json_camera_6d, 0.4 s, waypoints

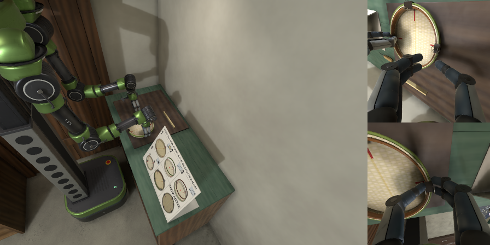R -266 78 1232, -6 78 63, 53 56 -64, 10, tips 0 -13 144, 12 13 146, -12 14 146. L -350 -85 1304, 18 91 38, -51 -24 82, 25, tips 0 21 145, 12 -20 146, -12 -21 147. Base. Camera 1035, 10 -67 -74
{"right": {"position": [-0.266, 0.078, 1.232], "rotation": [0.843, -0.296, 0.450, 0.534, 0.557, -0.636], "gripper": 0.010, "thumb": [0.000, -0.013, 0.144], "index": [0.012, 0.013, 0.146], "middle": [-0.012, 0.014, 0.146]}, "left": {"position": [-0.350, -0.085, 1.304], "rotation": [-0.838, 0.343, -0.424, -0.514, -0.238, 0.824], "gripper": 0.025, "thumb": [0.000, 0.021, 0.145], "index": [0.012, -0.020, 0.146], "middle": [-0.012, -0.021, 0.147]}, "base": [0.000, 0.000, 0.000]}

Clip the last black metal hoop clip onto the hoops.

{"right": {"position": [-0.267, 0.083, 1.238], "rotation": [0.843, -0.295, 0.450, 0.534, 0.558, -0.635], "gripper": 0.010, "thumb": [0.000, -0.015, 0.144], "index": [0.012, 0.014, 0.146], "middle": [-0.012, 0.015, 0.146]}, "left": {"position": [-0.346, -0.083, 1.302], "rotation": [-0.852, 0.326, -0.409, -0.496, -0.254, 0.830], "gripper": 0.025, "thumb": [0.000, 0.021, 0.146], "index": [0.012, -0.021, 0.147], "middle": [-0.012, -0.021, 0.147]}, "base": [0.000, 0.000, 0.000]}
